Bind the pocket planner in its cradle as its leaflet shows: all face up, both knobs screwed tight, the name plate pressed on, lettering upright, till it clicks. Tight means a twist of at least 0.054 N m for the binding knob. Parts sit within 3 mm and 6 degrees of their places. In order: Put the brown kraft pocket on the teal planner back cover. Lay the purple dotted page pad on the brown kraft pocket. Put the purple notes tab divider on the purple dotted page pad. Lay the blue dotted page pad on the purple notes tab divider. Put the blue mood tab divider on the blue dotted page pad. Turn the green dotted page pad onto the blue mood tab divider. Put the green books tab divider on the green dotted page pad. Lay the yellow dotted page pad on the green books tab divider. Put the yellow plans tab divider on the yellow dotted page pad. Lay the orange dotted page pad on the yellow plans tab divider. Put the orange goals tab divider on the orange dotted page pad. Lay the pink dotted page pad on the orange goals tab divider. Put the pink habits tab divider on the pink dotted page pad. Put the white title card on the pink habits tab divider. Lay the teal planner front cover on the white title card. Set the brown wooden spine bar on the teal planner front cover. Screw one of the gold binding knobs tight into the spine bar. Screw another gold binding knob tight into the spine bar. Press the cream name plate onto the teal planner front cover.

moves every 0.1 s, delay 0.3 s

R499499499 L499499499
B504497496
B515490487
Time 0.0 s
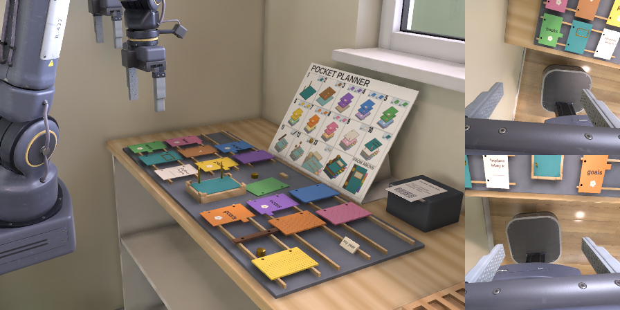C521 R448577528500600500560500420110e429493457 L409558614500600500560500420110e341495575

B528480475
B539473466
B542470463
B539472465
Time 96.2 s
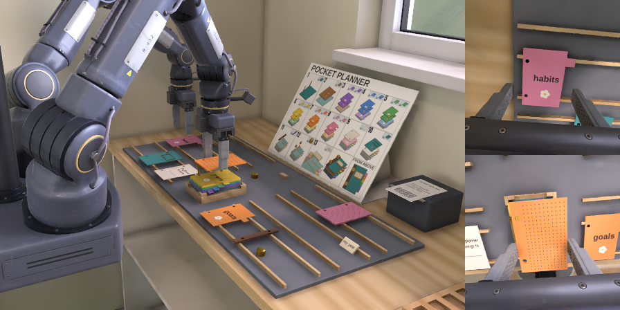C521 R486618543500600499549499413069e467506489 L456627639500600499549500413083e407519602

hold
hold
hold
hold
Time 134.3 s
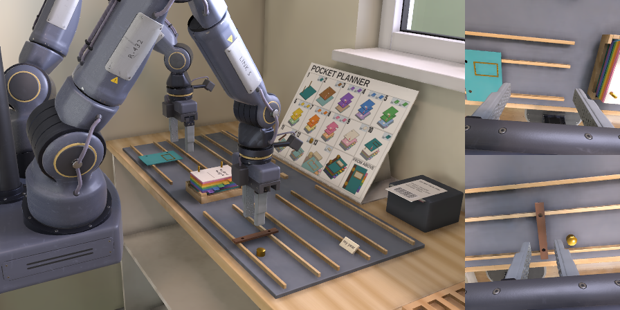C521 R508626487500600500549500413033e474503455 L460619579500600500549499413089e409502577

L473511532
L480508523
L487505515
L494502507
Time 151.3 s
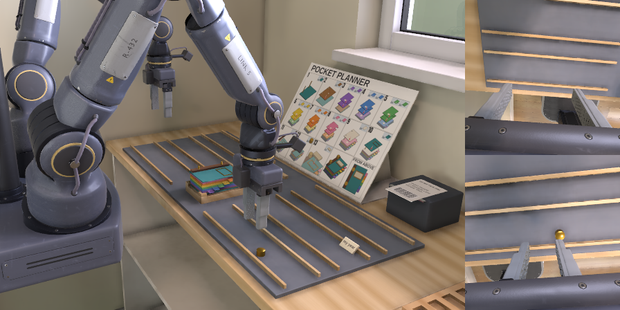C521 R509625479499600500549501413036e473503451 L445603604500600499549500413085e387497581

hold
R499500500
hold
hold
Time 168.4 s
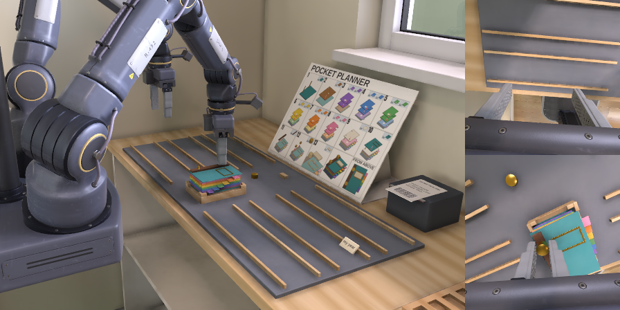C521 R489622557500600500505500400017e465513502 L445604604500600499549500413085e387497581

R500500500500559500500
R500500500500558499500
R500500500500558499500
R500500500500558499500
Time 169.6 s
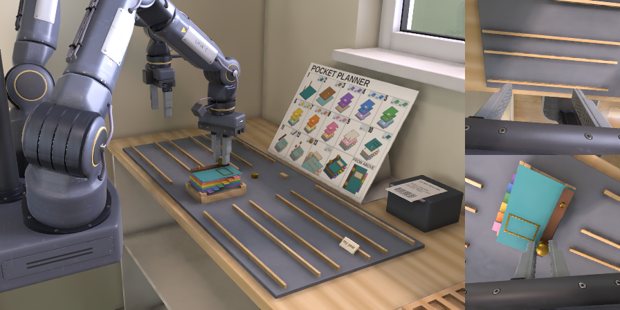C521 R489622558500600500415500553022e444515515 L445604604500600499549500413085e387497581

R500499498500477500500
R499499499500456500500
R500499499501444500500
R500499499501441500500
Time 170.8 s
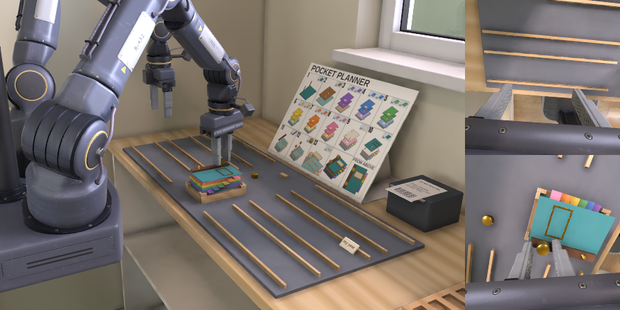C521 R489622558500600500445500416027e459513506 L445604604500600499549500413085e387497581

R500500498500442501500
R500499499500443500500
R500499500500442500500
R499499499500442500500
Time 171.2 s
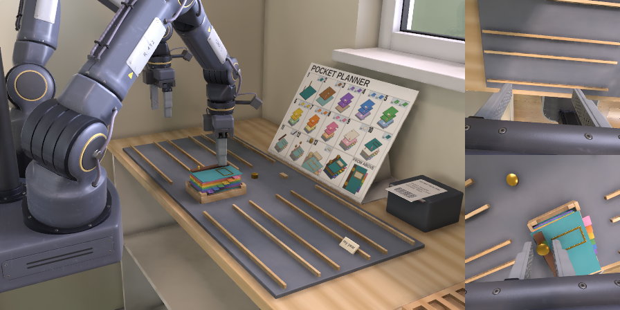C521 R489622558500600500516500401027e466514501 L445604604500600499549500413085e387497581

R500500499500443500500
R499500499500442500500
R499500499500441500500
R499499499500442500500
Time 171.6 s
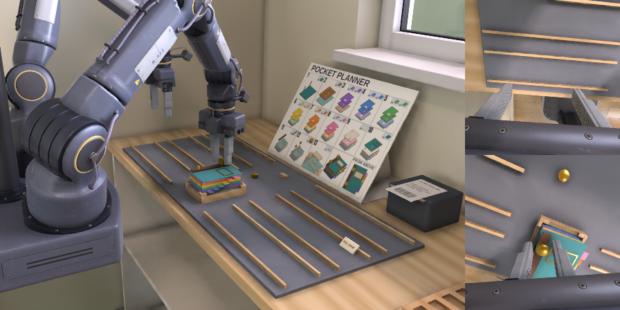C521 R489622558500600499589500454027e473516497 L445604604500600499549500413085e387497581

R500499499500442500500
R500500499500443500500
R500500499500442500500
R499499499500442500500
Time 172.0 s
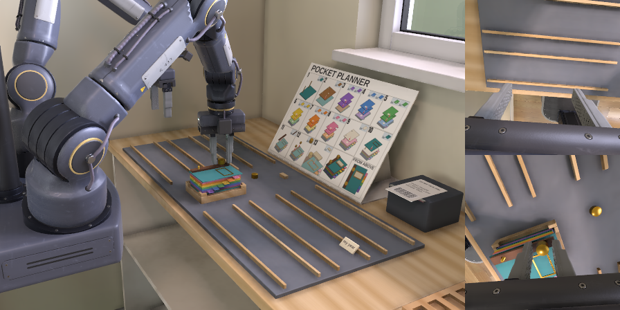C521 R489622558500600500594500534027e480519494 L445604604500600499549500413085e387497581

R499499499500443500500
R499500499500442500500
R500500499500442501500
R500499499500442501500
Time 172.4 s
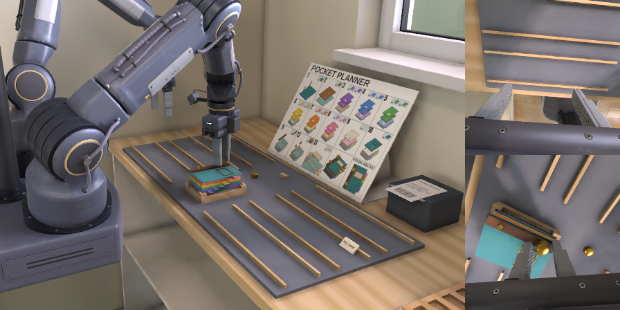C521 R489622558501600500539500592027e485523490 L445604604500600499549500413085e387497581

R500499499500441500500
R499500499501447500500e512514494
R499500499501465500500
R499500499500486500500
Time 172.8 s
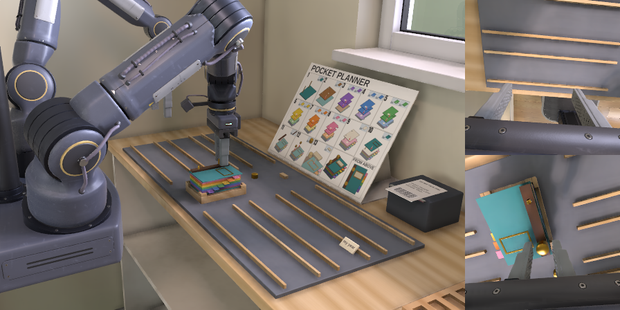C521 R489622558500600500458500591027e491528488 L445604604500600499549500413085e387497581

R499499499
R499499499500500500482
R500499499
hold
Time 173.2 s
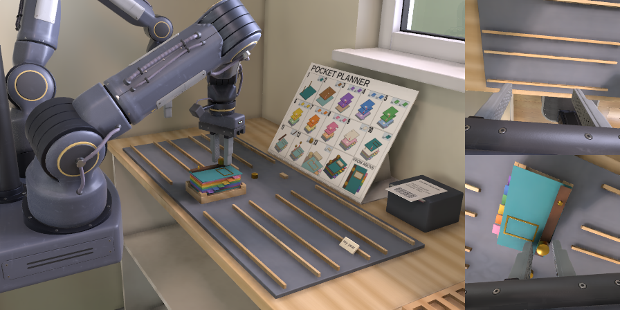C521 R489622557500600500419500558027e494531486 L445604604500600499549500413085e387497581

hold
hold
hold
hold
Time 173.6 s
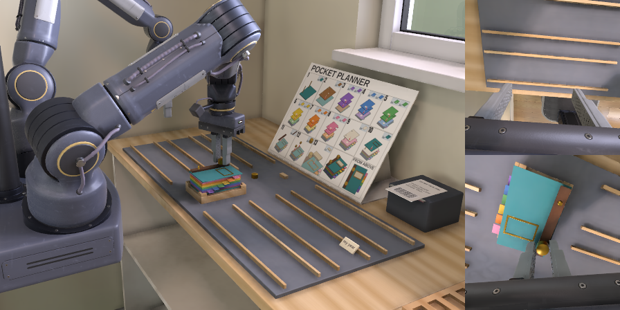C521 R489622558500600500419500558018e494531486 L445604604500600499549500413085e387497581

hold
R500499499500523500500
R500500499500546500500
R499500499500557500500
R499500499500557500500
R499500499500558500500
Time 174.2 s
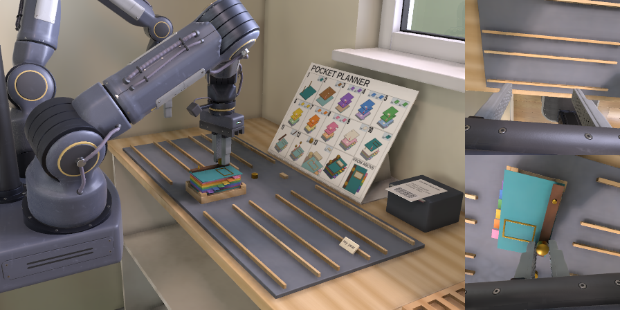C521 R489622558500600500433500574017e493531486 L445604604500600499549500413085e387497581

R499500499500557500500
R499500499500557500500
R499500499500559500500e489492508
R499500499500558500500
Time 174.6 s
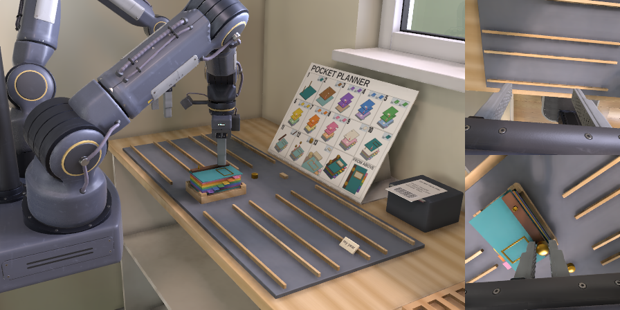C521 R489622557500600500508500600017e488525489 L445604604500600499549500413085e387497581

R499500499500558500500
R499500499499559500500
R499500499499558500500
R499500499500558500500
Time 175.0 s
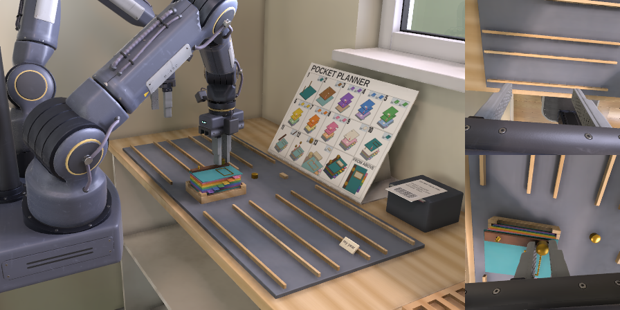C521 R489622557500600500579500562017e483521491 L445604604500600499549500413085e387497581

R499500499500557500500
R500500499500559500500
R500500499500558500500
R500500499500559499500
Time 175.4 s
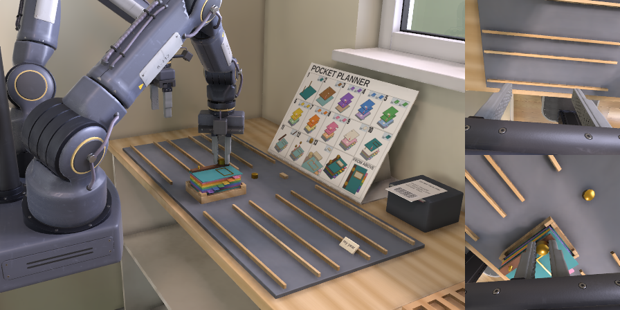C521 R489623557500600500599500483017e477517495 L445604604500600499549500413085e387497581

R500500499500557499500
R500500499500557500500
R500500499500558500500
R500500499500558500500
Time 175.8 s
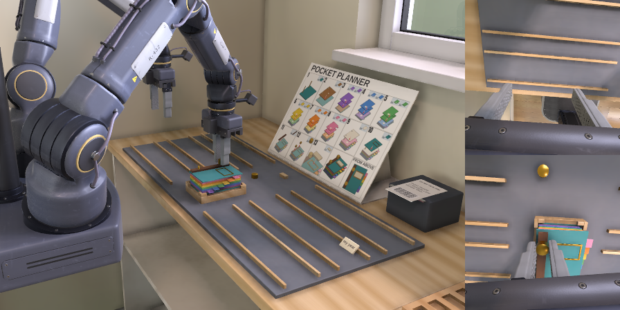C521 R489623557500600500554500416017e470515500 L445604604500600499549500413085e387497581

R500500499500558499500
R500500499500557499500
R500500499500558500500
R500500499500558500500e484502511
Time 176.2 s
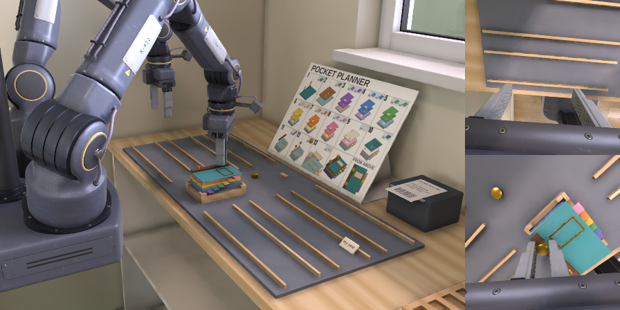C521 R489623557499600500474500403017e462513504 L445604604500600499549500413085e387497581

R499500499500557500500
R499500499500558500500
R499500499500558500500
R499500499500558500500
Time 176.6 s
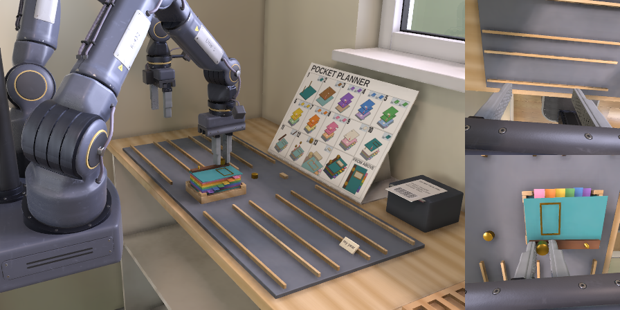C521 R489623557499600500412500453017e455513509 L445604604500600499549500413085e387497581

R499500499500554500514
R500500499500534500510
R500500499500514500500
hold
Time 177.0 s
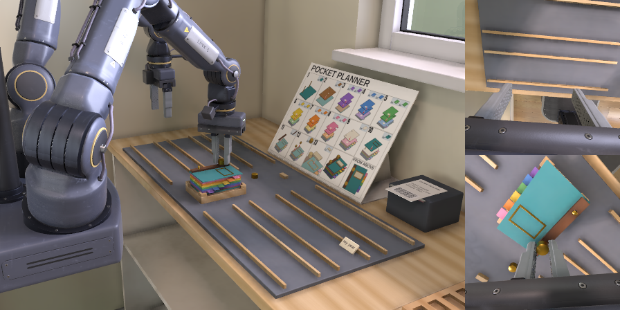C521 R489623558500600501406499534017e446514514 L445604604500600499549500413085e387497581

hold
hold
R499499499500496500500
R499499499500477500500
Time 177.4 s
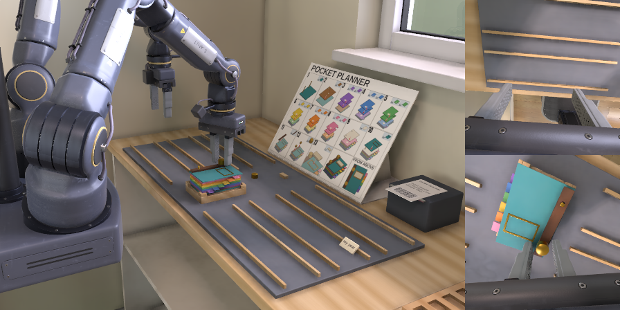C521 R489623558500600501415500553027e443515516 L445604604500600499549500413085e387497581

R500499499500455500500
R500499499500445500500
R500499499500442500500
R500499498500441500500
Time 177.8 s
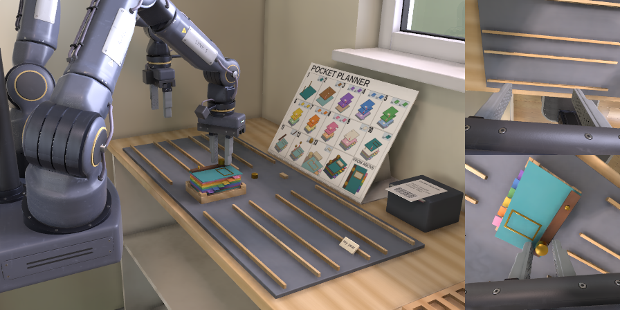C521 R489623558500600500406500534027e444515515 L445604604500600499549500413085e387497581

R500499498500443500500
R499499499500441500500
R499500499501442500500
R500499499501443500500
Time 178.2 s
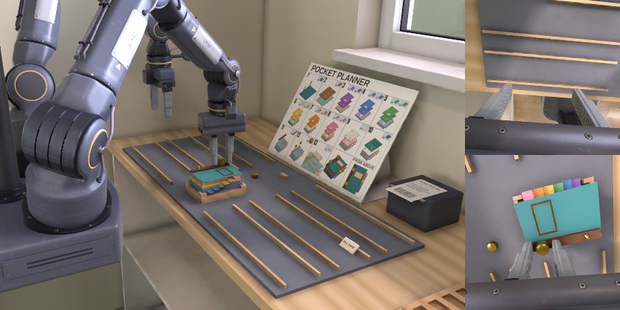C521 R489623558500600500411500454027e452513510 L445604604500600499549500413085e387497581

R500499499500442500500
R500499499500442500500
R499500499500442500500
R499500498500441500500
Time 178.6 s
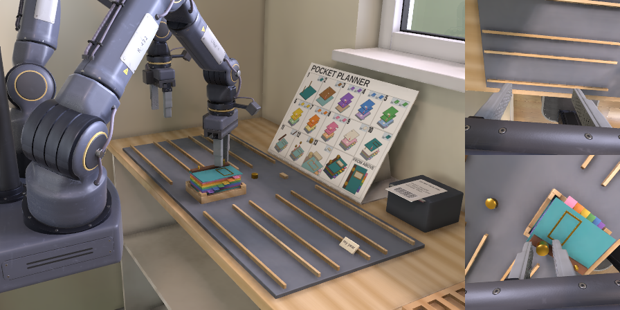C521 R489623558500600500474500403027e460513505 L445604604500600499549500413085e387497581

R499499499499442500500
R500499499499443500500
R500500499500442500500
R500500498500443501500
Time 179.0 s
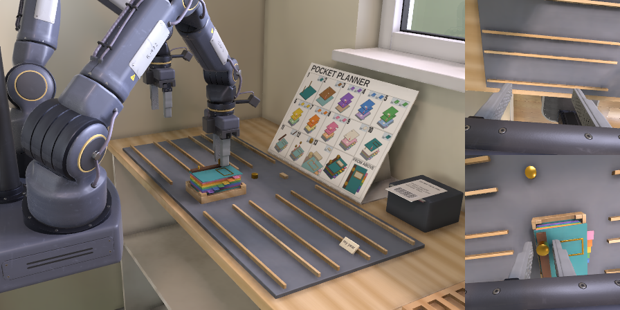C521 R489623558500600500546500411027e468514501 L445604604500600499549500413085e387497581

R499499499500442501500
R499499500500442500500
R499500499500442500500
R500500499500442500500
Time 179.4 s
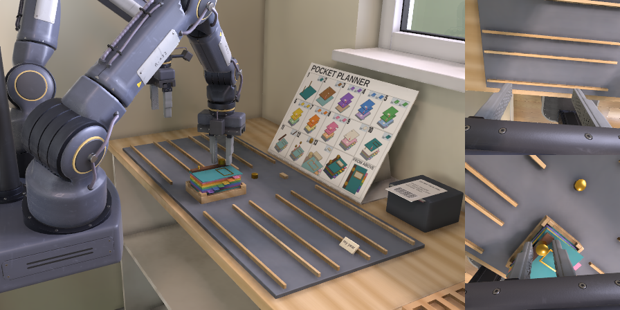C521 R489623557500600499598500482027e475517497 L445604604500600499549500413085e387497581

R500500499500441500500
R500499499501443500500
R499499499500443500500
R499499499500441500500
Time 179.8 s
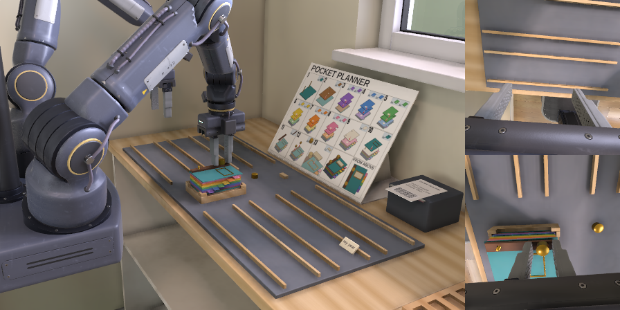C521 R489623558500600499579500561027e481520493 L445604604500600499549500413085e387497581

R499500499500441500500
R500500499500443500500
R500499499500443500500
R499499499500442501500
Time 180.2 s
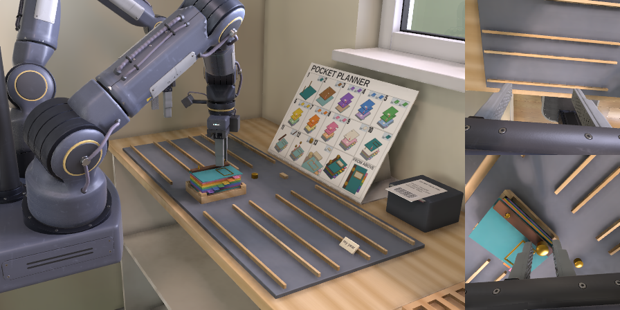C521 R489623558500600500508500600027e487524490 L445604604500600499549500413085e387497581

R499500499500446501500
R500500499501466500500
R500499499501487500500
hold
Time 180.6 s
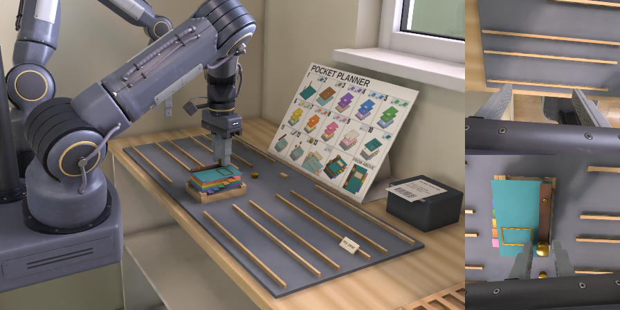C521 R489623557500600500440500580027e491529487 L445604604500600499549500413085e387497581

R499499499500500500482
hold
hold
hold
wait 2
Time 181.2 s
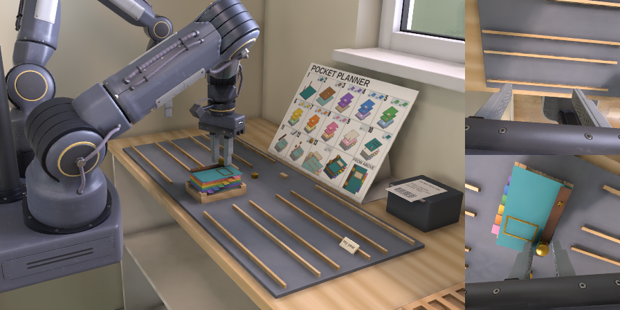C521 R489623557500600500418500558027e493531486 L445604604500600499549500413085e387497581

hold
hold
R499500499500523500500
R500500499500546500500
R500500499500558500500e491491506
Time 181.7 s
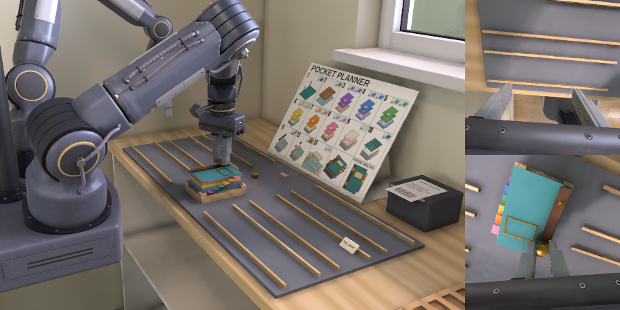C521 R489623557500600500418500558017e493531486 L445604604500600499549500413085e387497581

R500500499500557500500
R500500499500558500500
R500500499499558500500
R500500499499558500500
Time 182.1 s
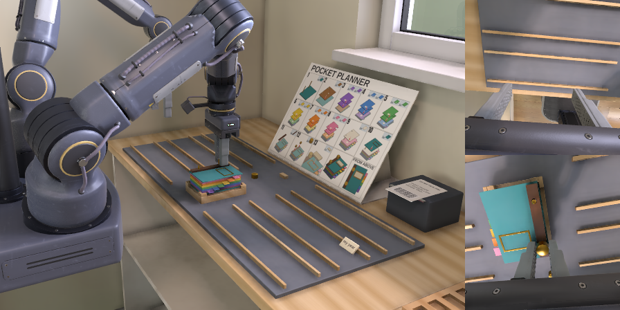C521 R489623557500600501468499595017e490528488 L445604604500600499549500413085e387497581

R500500499500559499500
R500500499500559499500
R500500499500558500500
R499500499500558500500
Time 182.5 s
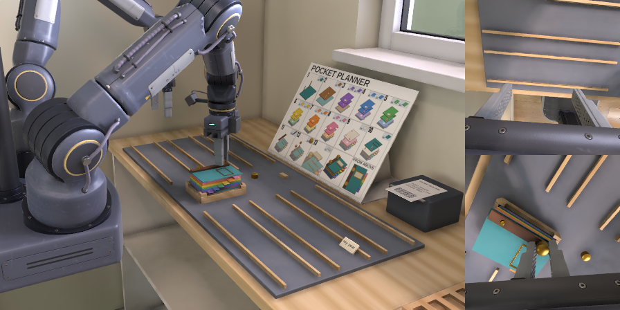C521 R489623558500600500547500588017e485523491 L445604604500600499549500413085e387497581

R499500499500558500500
R499500499500558500500
R499500499500558500500
R499500499500557500500
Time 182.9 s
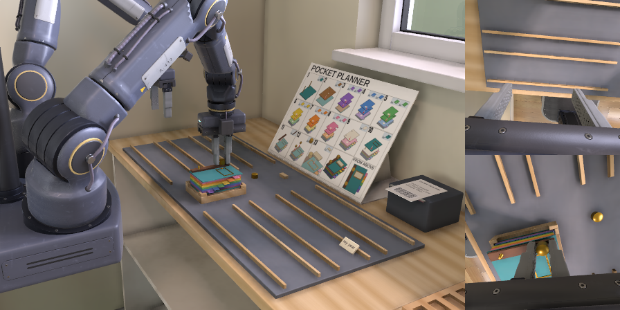C521 R489623558500600500597500524017e479519494 L445604604500600499549500413085e387497581

R499500499500558500500
R499500499500558500500e487497510
R499500499500559500500
R499500499500557500500
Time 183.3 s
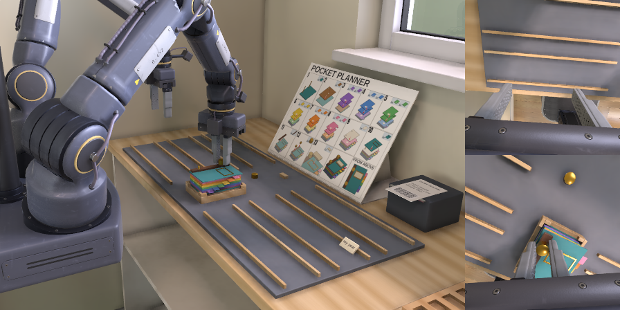C521 R489623558500600500584500445017e472516498 L445604604500600499549500413085e387497581

R499500499500557500500
R499500499500558500500
R499500499500557500500
R499500499500558500500
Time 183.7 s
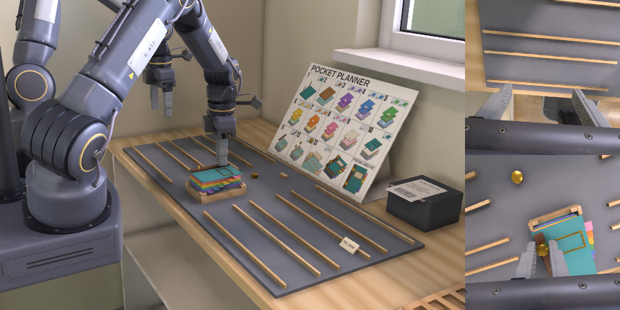C521 R489623558500600500515500401017e466514502 L445604604500600499549500413085e387497581

R499500499500557500500
R499500499500559500500
R499500499500559500500
R500500499500557500500
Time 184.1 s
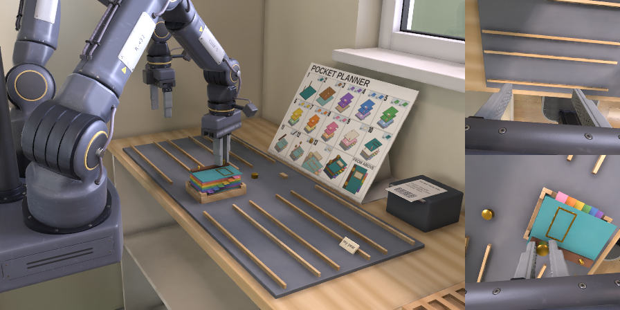C521 R489623557500600500438500422017e458513507 L445604604500600499549500413085e387497581

R500500499500558500500
R500500499500557500500
R500500499500553500514
R500500500500534500510
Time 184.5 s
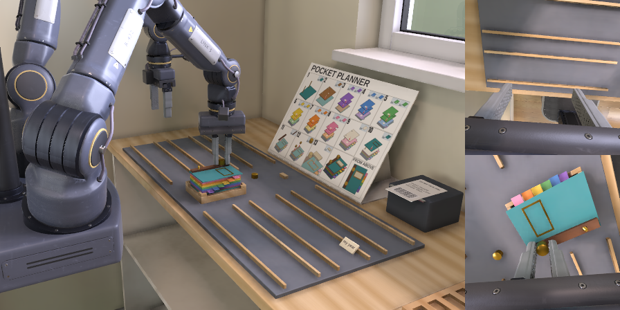C521 R489623557500600500400500494017e450514512 L445604604500600499549500413085e387497581

hold
R500500499500502499500
hold
hold
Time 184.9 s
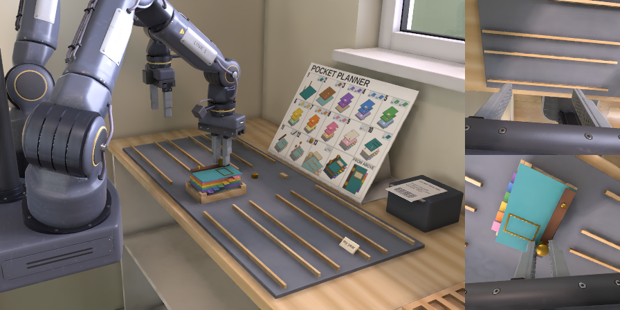C521 R489623557499600500415499553017e443516516 L445604604500600499549500413085e387497581

R500499499500496500500
R500499499500477500500
R500499499500456500500
R499499499500444501500
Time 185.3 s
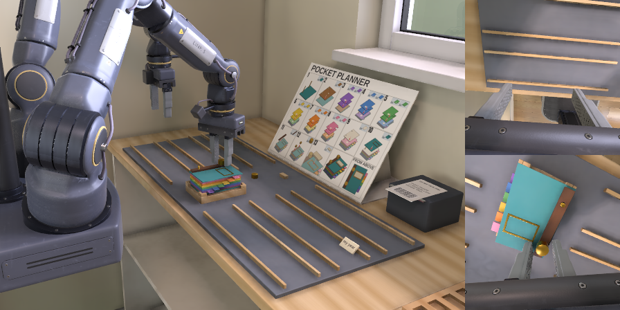C521 R489623558500600500415500553027e442516517 L445604604500600499549500413085e387497581

R499499499500442500500
R500499499500443500500
R499500498500443500500
R500499499500442501500
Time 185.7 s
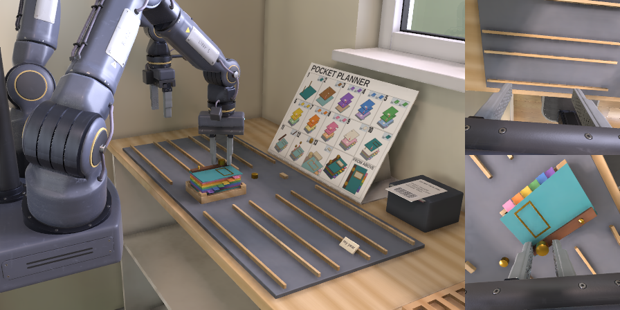C521 R489623558500600500400500493027e447514514 L445604604500600499549500413085e387497581

R500499499500442501500
R500499499500442500500
R499500499501441500500
R499500499500442500500
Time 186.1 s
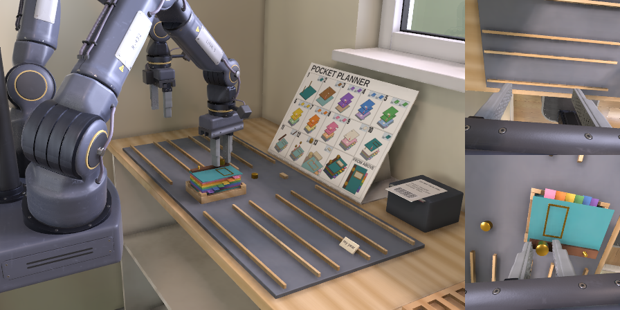C521 R489623557500600500430499429027e455513509 L445604604500600499549500413085e387497581

R500499498500442500500
R500499499500442500500
R500499498500443500500
R500500499500442500500
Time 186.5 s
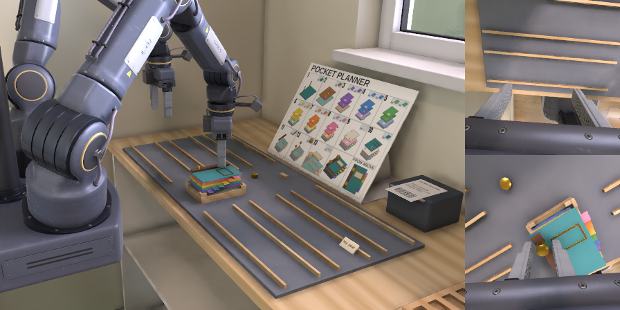C521 R489623558500600500505500400027e463513504 L445604604500600499549500413085e387497581

R500500499500442500500
R499500499500443501500
R499499499500443500500
R500499499500442500500
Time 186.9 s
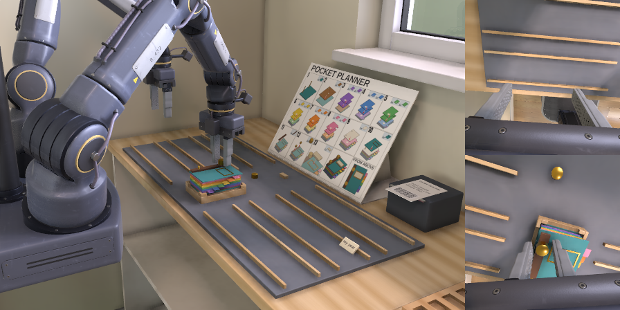C521 R489623558500600500584500445027e470515499 L445604604500600499549500413085e387497581

R500500499500442500500
R499500499500443500500
R499499499500442500500
R499499499500441500500
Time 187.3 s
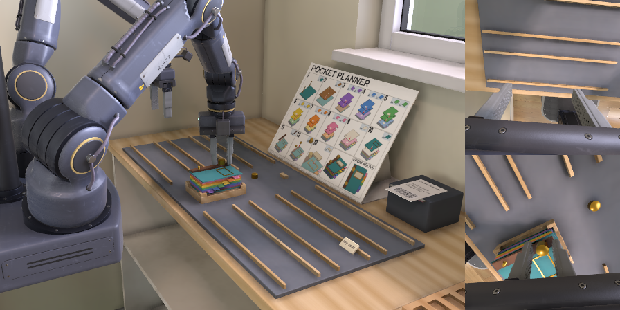C521 R489623558500600500597500524027e477518495 L445604604500600499549500413085e387497581

R500500499500442500500
R500500499500442500500
R500499499500441500500
R500499499500442500500
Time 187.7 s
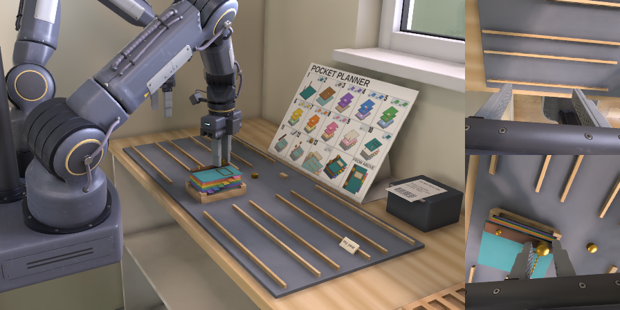C521 R489623558500600500549500587027e484522492 L445604604500600499549500413085e387497581

R499499499500443500500
R499500499500443500500
R499500499501446500500
R500500499500465500500
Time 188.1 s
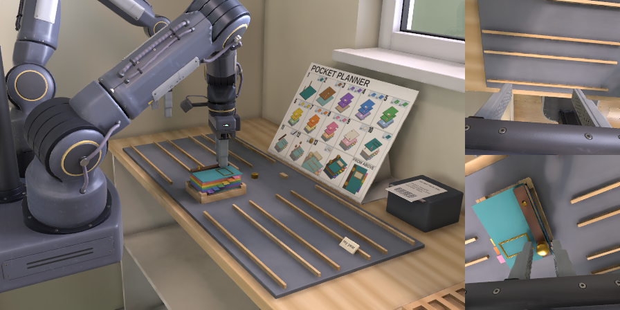C521 R489623558500600500467500594027e489526489 L445604604500600499549500413085e387497581

R499499499500486500500
hold
R500499499500500500482
hold
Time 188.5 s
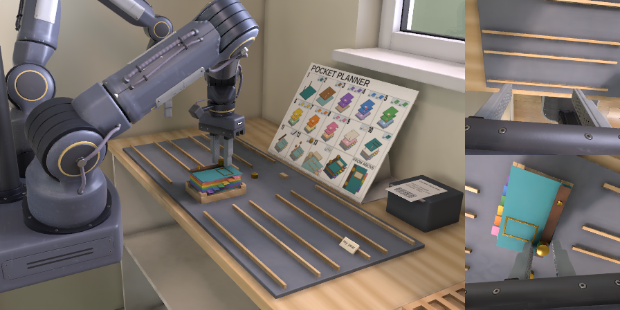C521 R489623558500600500419500559027e493530487 L445604604500600499549500413085e387497581

hold
hold
hold
hold
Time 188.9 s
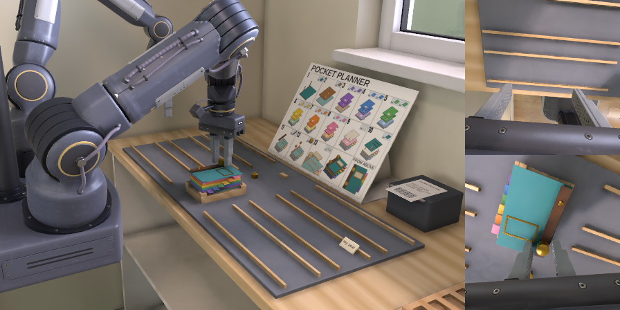C521 R489623558500600500418500558021e493530487 L445604604500600499549500413085e387497581

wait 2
R499499499501522500500
R499500499501544500500
R499500499500555500500
R499500499500555500500
R499500499500556500500e491492506
